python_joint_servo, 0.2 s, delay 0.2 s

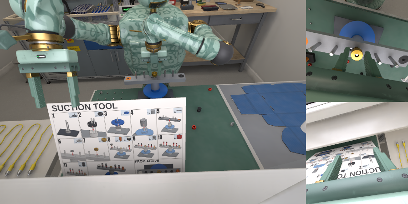R joints 133 26 -95 54 -121 103 -4, 723 -246 335, 50 -2 -87, -1 -100 2, 75. L joints 107 9 -69 114 -132 139 54, 375 -6 180, 0 0 -100, 1 100 0, 35. Torso joints 194. Base. Camera 986 -5 577, -72 -2 -70, 2 100 -5
right.servo_j([2.328, 0.455, -1.655, 0.951, -2.111, 1.791, -0.066])
right.gripper.move(0.075)
left.servo_j([1.873, 0.156, -1.206, 1.986, -2.305, 2.419, 0.937])
left.gripper.move(0.035)
torso.move(0.194)
base.move(0.000, 0.000, 0.000)

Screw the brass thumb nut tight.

right.servo_j([2.327, 0.455, -1.655, 0.952, -2.111, 1.790, -0.064])
left.servo_j([1.875, 0.157, -1.209, 1.987, -2.304, 2.415, 1.851])
